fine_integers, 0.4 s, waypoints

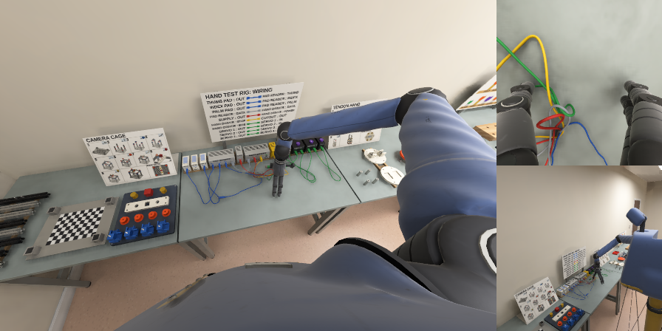R 628 -297 28, -5 2 -100, -96 26 6, 152, tips 0 -92 177, 15 91 178, -15 91 178. Base. Head -12 52. Camera 130 -23 883, 60 -12 -79, -21 -98 0
62846,-29726,2752,18854,-24708,-690,15230,0,-9236,17655,1517,9050,17804,-1517,9054,17778,0,0,0,-2085,9072

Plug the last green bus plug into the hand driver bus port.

61586,-29126,2620,18806,-24664,-799,15230,0,-8955,17779,1517,9089,17789,-1517,9028,17767,-1,-2,2,-2079,9071
